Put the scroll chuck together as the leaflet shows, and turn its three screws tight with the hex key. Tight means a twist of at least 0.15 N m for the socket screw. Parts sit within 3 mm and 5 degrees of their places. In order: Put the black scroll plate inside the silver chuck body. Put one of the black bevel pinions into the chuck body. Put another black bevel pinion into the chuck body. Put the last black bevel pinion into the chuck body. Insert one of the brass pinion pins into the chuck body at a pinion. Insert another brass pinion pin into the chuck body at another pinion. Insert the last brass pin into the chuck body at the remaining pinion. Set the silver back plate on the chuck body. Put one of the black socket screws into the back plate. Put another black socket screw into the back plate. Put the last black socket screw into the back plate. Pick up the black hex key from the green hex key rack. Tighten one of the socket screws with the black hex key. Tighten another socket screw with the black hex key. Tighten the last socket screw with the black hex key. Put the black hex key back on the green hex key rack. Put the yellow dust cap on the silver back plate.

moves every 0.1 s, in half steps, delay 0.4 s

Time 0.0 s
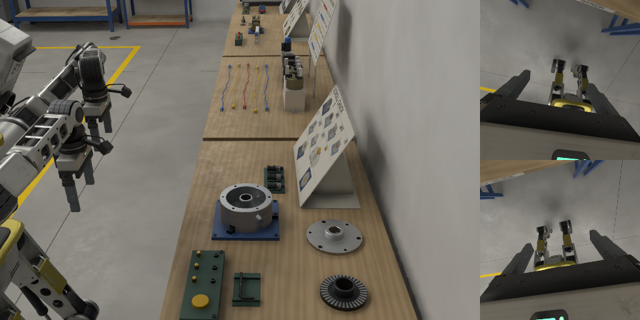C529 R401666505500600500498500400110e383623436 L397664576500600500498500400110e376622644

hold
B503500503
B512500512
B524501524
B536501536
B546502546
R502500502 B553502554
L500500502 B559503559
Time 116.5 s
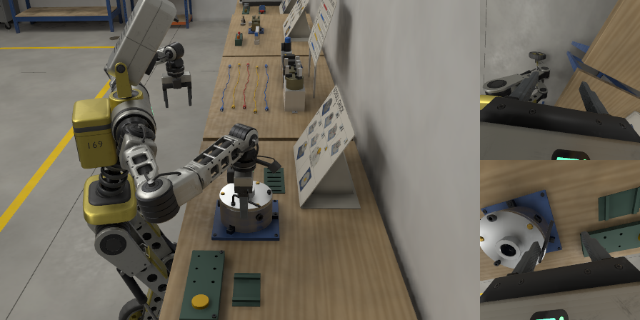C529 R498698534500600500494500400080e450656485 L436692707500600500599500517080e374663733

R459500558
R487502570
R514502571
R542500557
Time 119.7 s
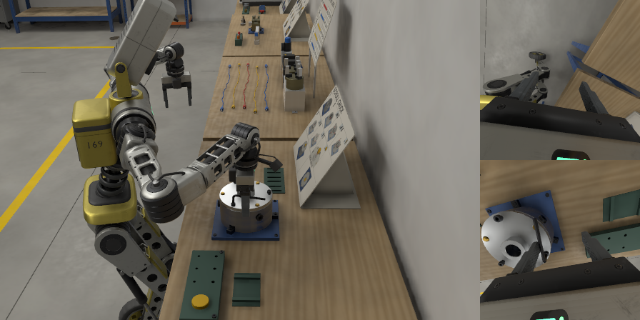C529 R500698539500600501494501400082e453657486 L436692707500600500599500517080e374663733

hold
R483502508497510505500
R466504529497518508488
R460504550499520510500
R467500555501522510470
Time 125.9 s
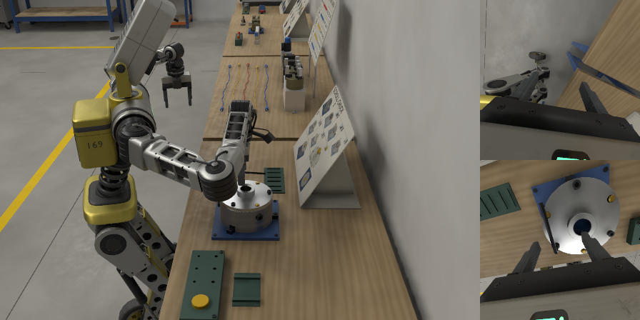C529 R498697577500600500494500400080e482658507 L436692707500600500599500517080e374662733

R430500493
R430500520498500500500
R448500545
R470500565
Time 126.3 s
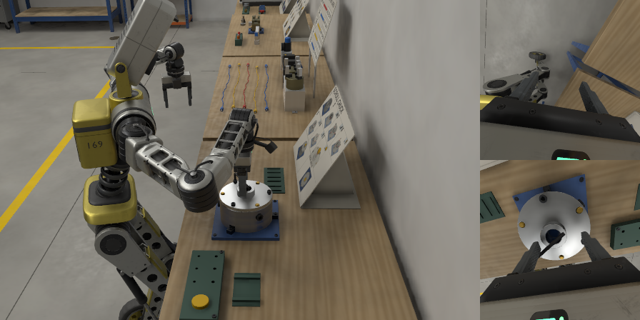C529 R497698562500600501494501400080e471657496 L436692707500600500599500517080e374663733

R500500571e571498561
R527500567
R551500548
R566502525
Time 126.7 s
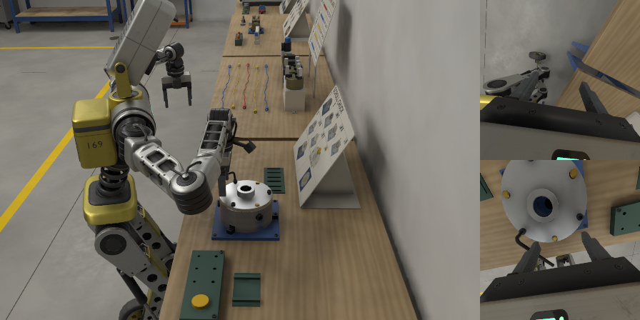C529 R483698565501600500494500400080e470657495 L436692707500600500599500517080e374662733

R570502493
R564500467
R543500444
R517500431
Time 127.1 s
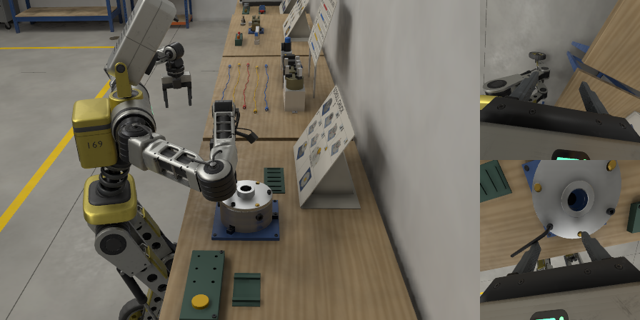C529 R488698578500600499494499400080e483657508 L436692707500600500599500517080e374662733

R487500431
R462500441
R441500464
R430500489
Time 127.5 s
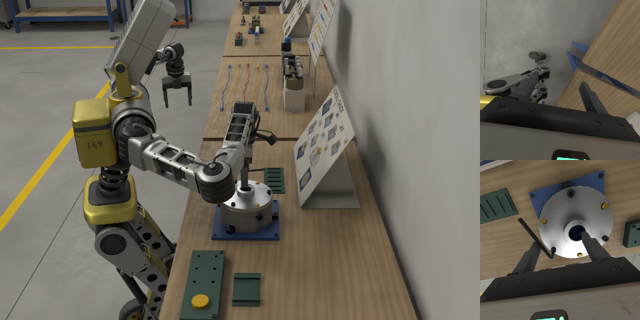C529 R501698573500600500494500400080e481658505 L436692707500600500599500517080e374662733

R432502519
R443502544
R470500563e561496544
R496500571
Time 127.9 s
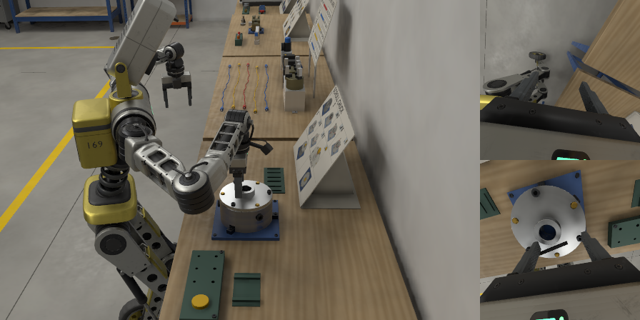C529 R493698560500600500494500400080e468657494 L436692707500600500599500517080e374662733

R525500565
R549500552
R566500523
R572500496
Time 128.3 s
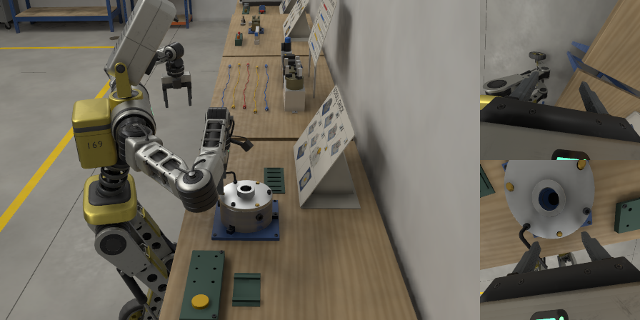C529 R482698568501600500494500400080e474657498 L436692707500600500599500517080e374663733

R562500467
R545500445
R517500433
R490500429
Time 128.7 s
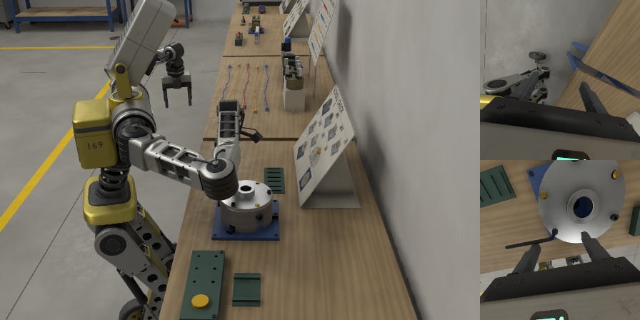C529 R491698579500600499494499400080e484657509 L436692707500600500599500517080e374663733

R462500441
R442502459
R432502489
R432500517
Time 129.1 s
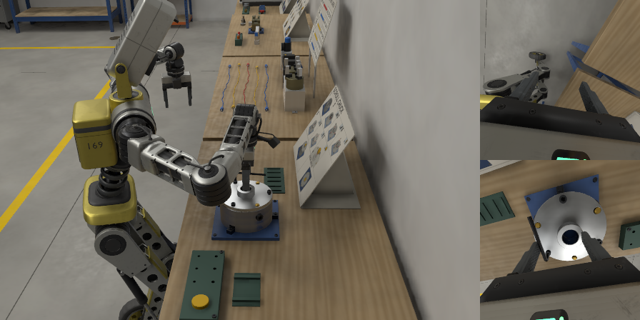C529 R501698569500600500494500400080e478658502 L436692707500600500599500517080e374663733

R445500544
R466500563e558496541
R495500569
R523500567
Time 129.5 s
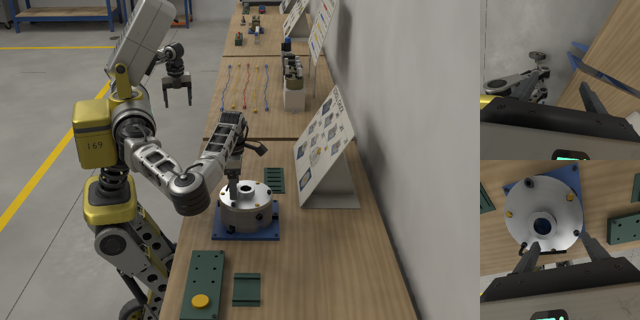C529 R490698560500600500494500400080e467657493 L436692707500600500599500517080e374663733

R547502550
R565500530
R570500498
R565500471
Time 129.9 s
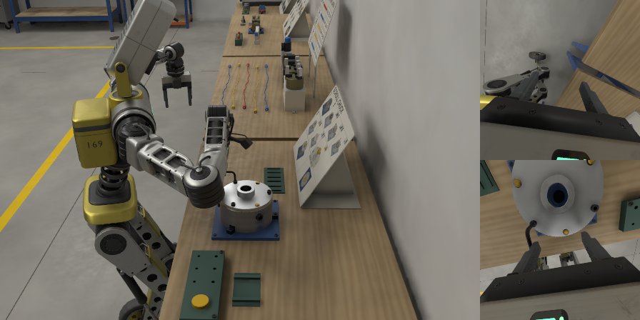C529 R482698572501600500494500400080e477657501 L436692707500600500599500517080e374662733

R545500445
R521500431
R491500431
R465500438
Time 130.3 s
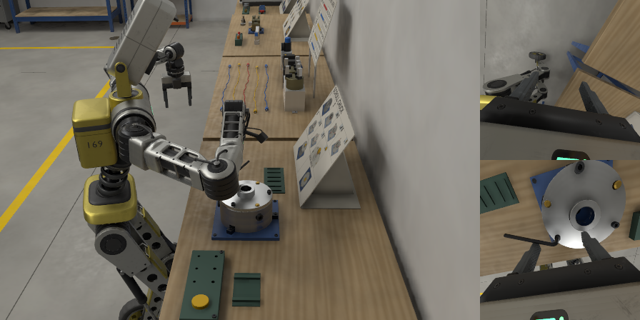C529 R495698579500600500494500400080e484658509 L436692707500600500599500517080e374662733

R444500459
R429502485
R432502517
R443500542
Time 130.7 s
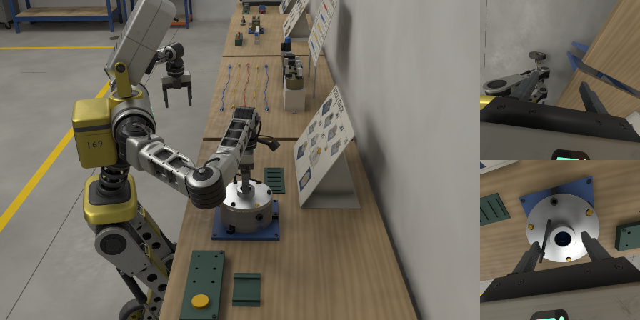C529 R500698565500600500494500400080e475658499 L436692707500600500599500517080e374662733

R466500561e558496543
R491500570
R523500565
R548500554
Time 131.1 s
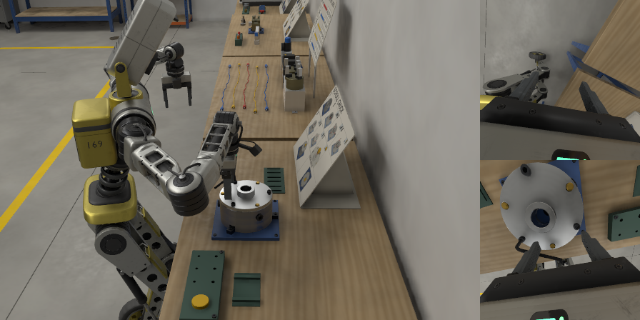C529 R486699561501600500494500400080e467657493 L436692707500600500599500517080e374662733

R562502528
R569500503
R560500480
R546500466
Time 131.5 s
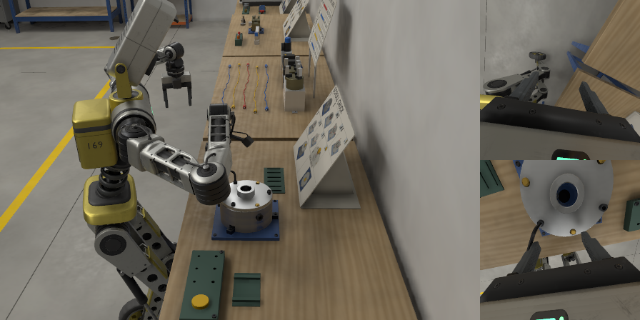C529 R484698575500600499494499400080e481657505 L436692707500600500599500517080e374663733

R529500460
R515500460
R506500467
R501500476
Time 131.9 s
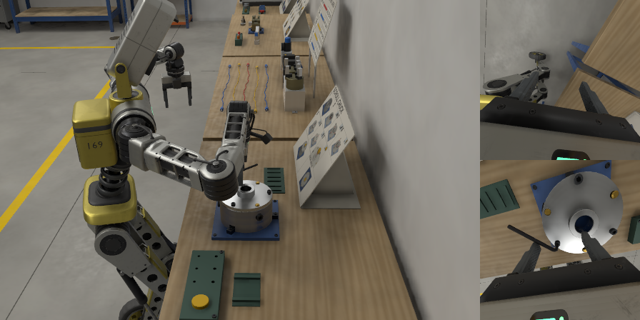C529 R497699577500600500494500400080e483658508 L436692707500600500599500517080e374663733

R499502480
R500502482
R500502484
hold
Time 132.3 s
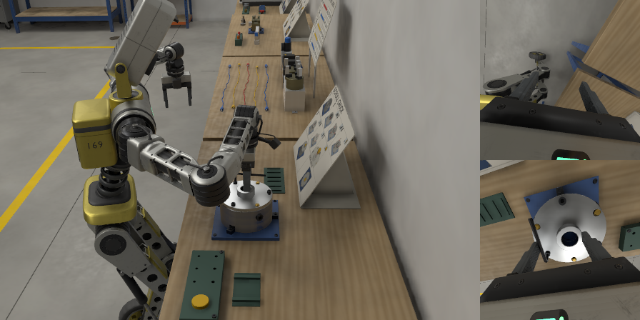C529 R502699570500600500494500400081e478658503 L436692707500600500599500517080e374663733

hold
hold
R483502508497510505500
R466502529497520508488
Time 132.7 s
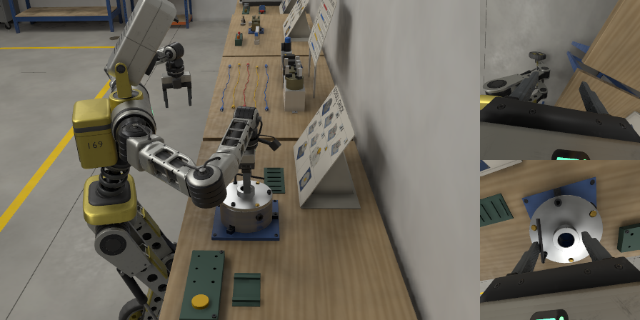C529 R502699568500600501494501400082e477658501 L436692707500600500599500517080e374663733

R460502550499524510500
R465500555501524510470
R478500543501518508500e526494531
R487500526501510504500
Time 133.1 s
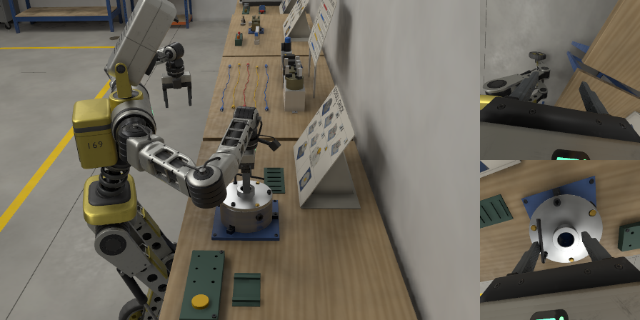C529 R500699569499600501491501400080e477658501 L436692707500600500599500517080e374663733

R494498513
hold
hold
R500500500500500500476
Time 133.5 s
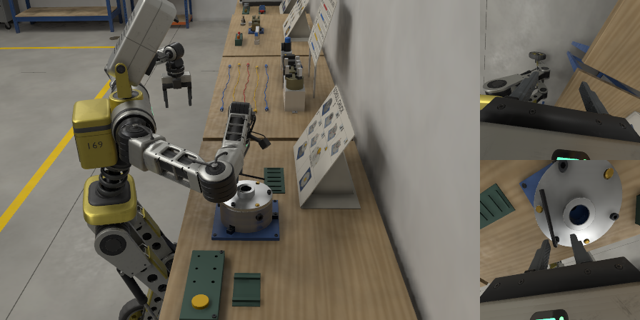C529 R493699579493600502474500403040e484658508 L436692707500600500599500517080e374663733

hold
hold
hold
R500502500500500500484
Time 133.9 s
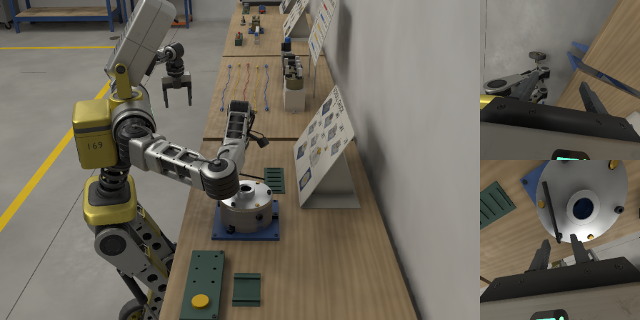C529 R492699581492600502473500404040e485658510 L436692707500600500599500517080e374663733

hold
hold
hold
hold
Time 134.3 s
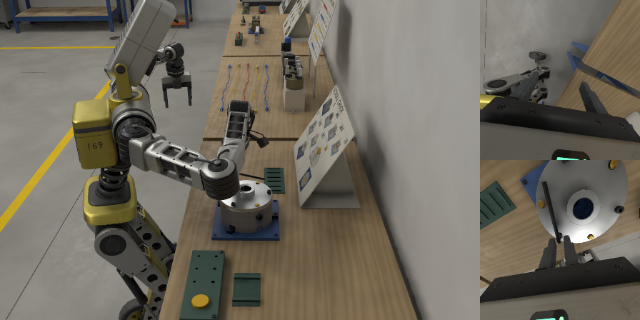C529 R492699581492600502473500404016e485658510 L436692707500600500599500517080e374663733

R500498500499498492500
R498492500496496484500
R498484500496496486500
R502480498497496496500
R515478490500494500500
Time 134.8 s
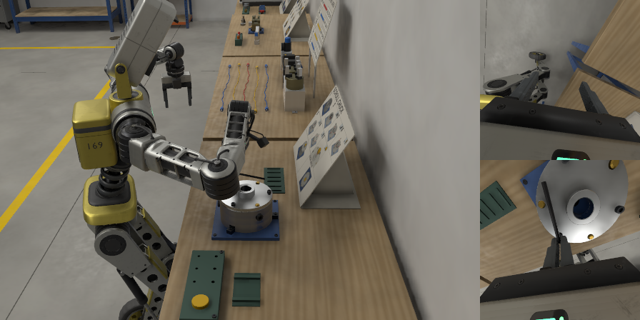C529 R492699581493600502473500404005e485658510 L436692707500600500599500517080e374663733

R534478479500492500500
R556486464500488500500
R574496454500484500500
R584502448500482500500
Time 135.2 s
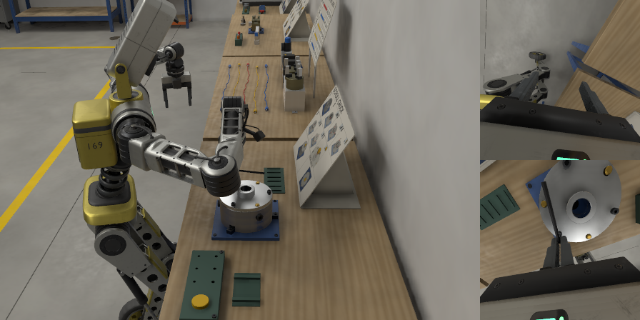C529 R493695580500600500476500403005e485656510 L436692707500600500599500517080e374663733

R582504448500484498500
R565504459500486498500
R545504472500490498500
R522502487
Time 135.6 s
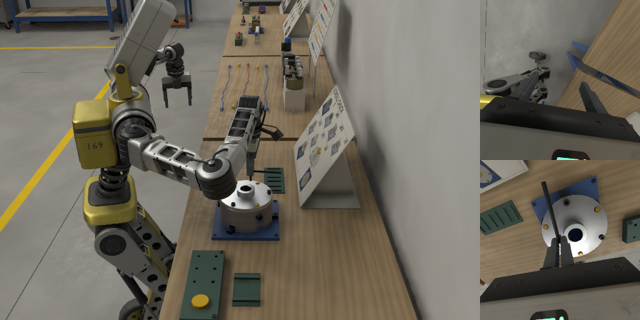C529 R506693572500600500486500401005e482656507 L436692707500600500599500517080e374663733

hold
R500500500
hold
hold
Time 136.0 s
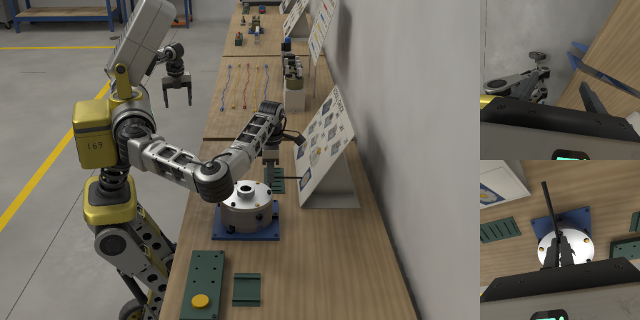C529 R519694564500600500495500400005e481656505 L436692707500600500599500517080e374663733

R498504500
R494506501
R492508501
R492508501
R496508501
R498508502
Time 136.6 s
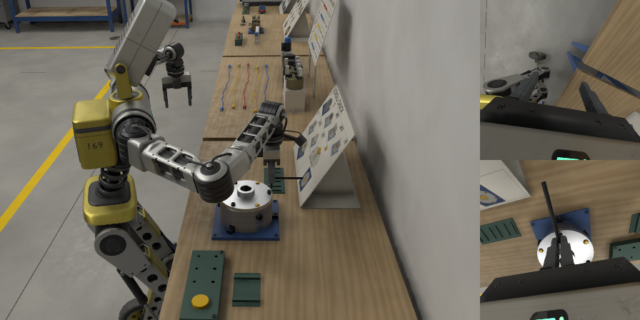C529 R519694564501600500495500400005e481657505 L436692707500600500599500517080e374663733

R500508502500502502500
R500506500
R500506500500504500500
R500506500
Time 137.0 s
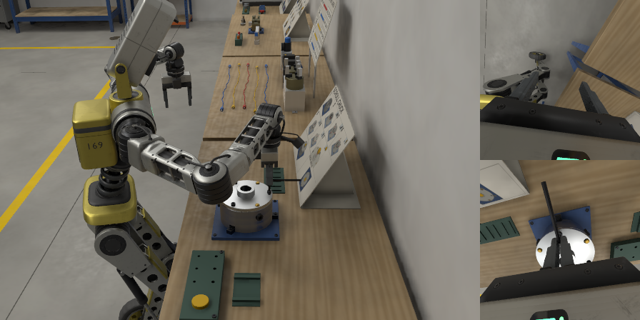C529 R518696564501600500495500400005e480657504 L436692707500600500599500517080e374663733

hold
R500502500500502500500
hold
hold
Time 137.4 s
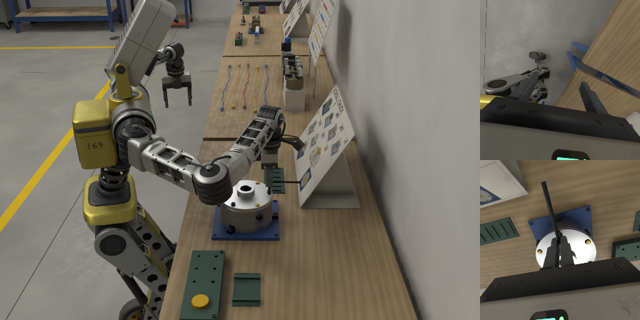C529 R518697564500600500493500400005e480658505 L436692707500600500599500517080e374663733

R500502500500500500540
R500502500500500500540
R500502500500500500540
R500500500500500500538
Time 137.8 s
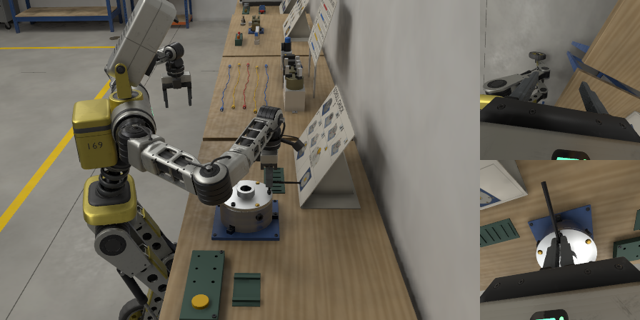C529 R518697564500600500492500400005e480658505 L436692707500600500599500517080e374663733

hold
hold
R504500497
R519498489500498500500
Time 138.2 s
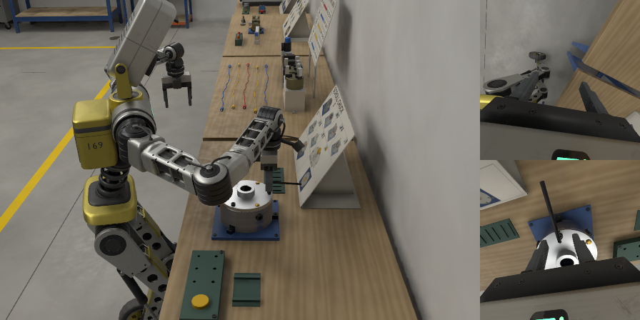C529 R518698564500600500492500400063e480658505 L436692707500600500599500517080e374663733

R537498479500496500500
R543498460e495492495
R537500443
R515500431
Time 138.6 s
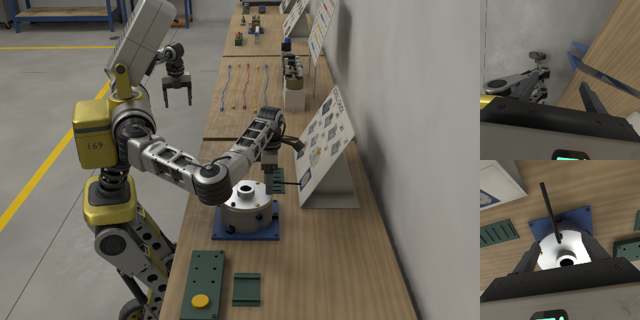C529 R518698564500600500492500400080e480658505 L436692707500600500599500517080e374663733

R488500429
R460500443
R439500464
R430500491
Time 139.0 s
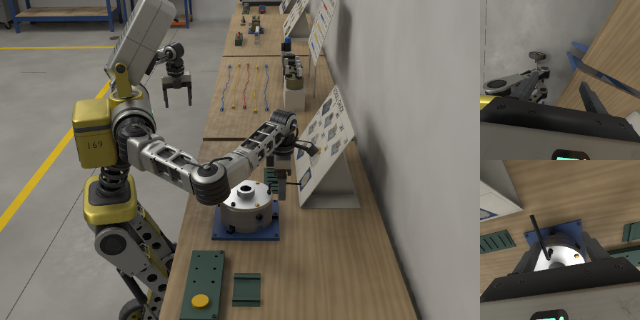C529 R526697554500600500494500400080e479657503 L436692707500600500599500517080e374663733

R432500519
R448500547
R468502565
R500502571
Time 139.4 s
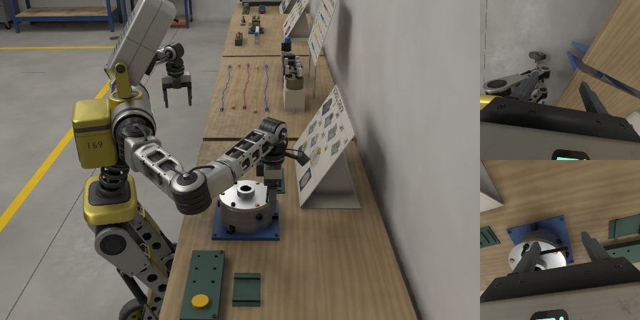C529 R517697543500600500493500400080e468657494 L436692707500600500599500517080e374663733

R527500567e561496546
R551500548
R566500525
R570502495
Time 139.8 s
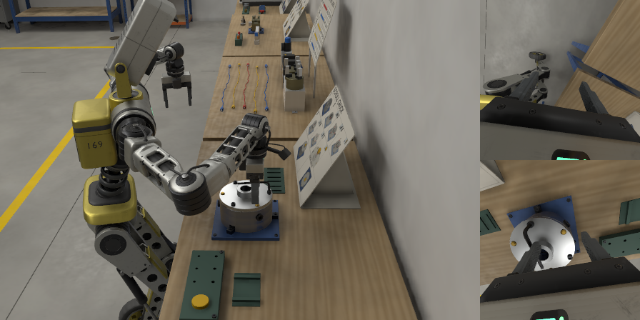C529 R507698554500600500494500400080e468657494 L436692707500600500599500517080e374663733

R562500467
R541500444
R519500429
R488500429
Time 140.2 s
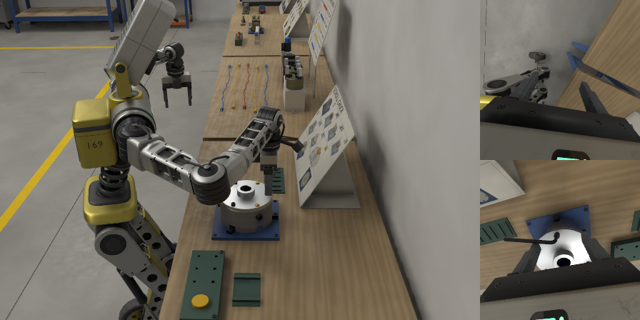C529 R519698563500600500494500400080e479657503 L436692707500600500599500517080e374663733

R462500441
R441500464
R430500489
R432500519
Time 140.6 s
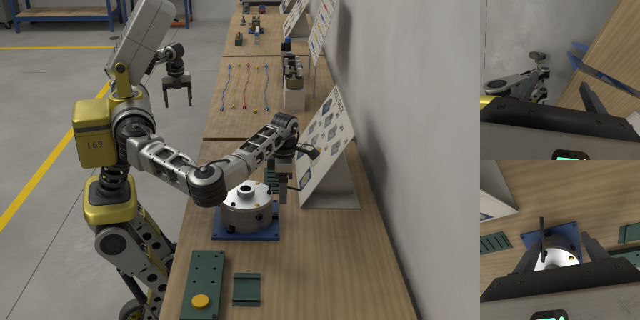C529 R526698550500600500493500400080e477657501 L436692707500600500599500517080e374663733

R443500544
R470502563
R496502571e551500535
R525500567e558496543
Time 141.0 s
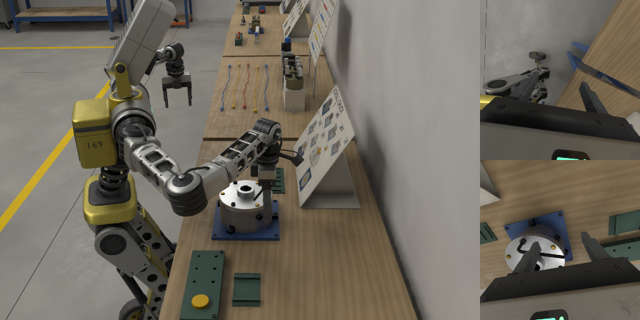C529 R515698544500600500494500400080e466657492 L436692707500600500599500517080e374663733

R549500552
R566500525
R572500496
R562500467
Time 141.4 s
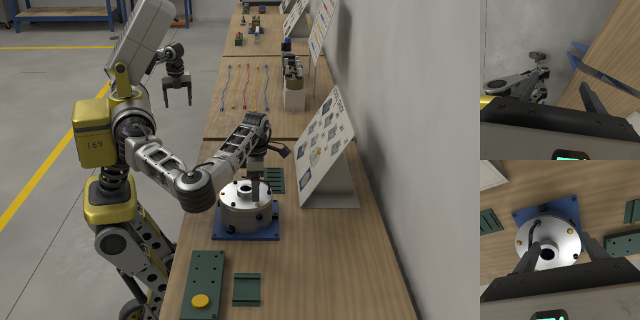C529 R508698558500600500494500400080e471657496 L436692707500600500599500517080e374662733

R545502445
R519502431
R490500429
R462498441
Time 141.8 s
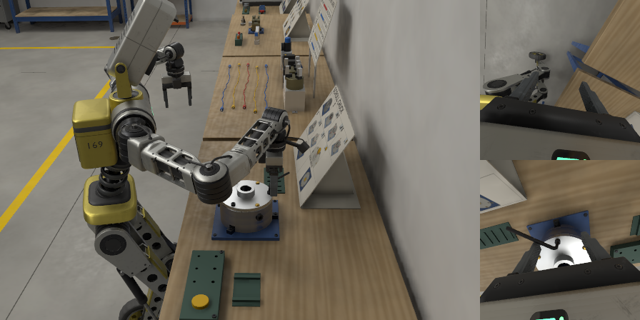C529 R522698561499600500494500400080e480657504 L436692707500600500599500517080e374663733

R442500459
R432500489
R430500518
R445500544
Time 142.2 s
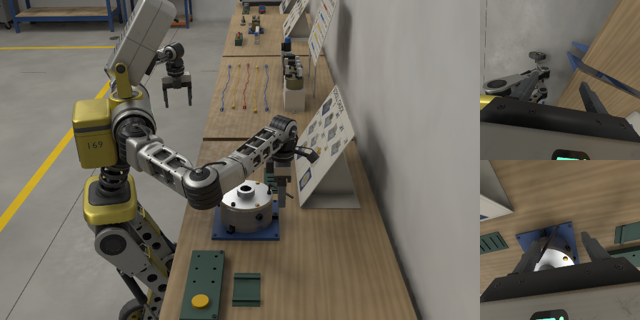C529 R524698547500600500494500400080e475657499 L436692707500600500599500517080e374663733

R466500561
R495502569e549498534
R523502567
R547500552
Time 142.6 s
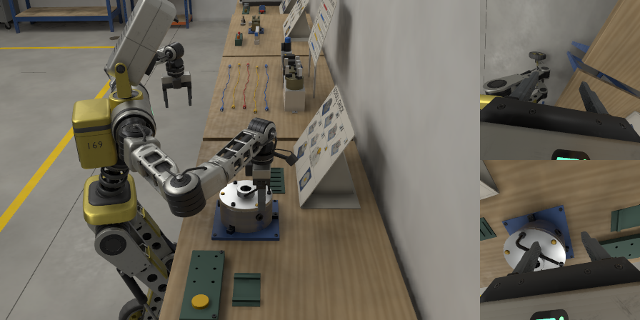C529 R510698546501600500493500400080e465657492 L436692707500600500599500517080e374663733

R565500530
R570500498
R565500471
R545500445
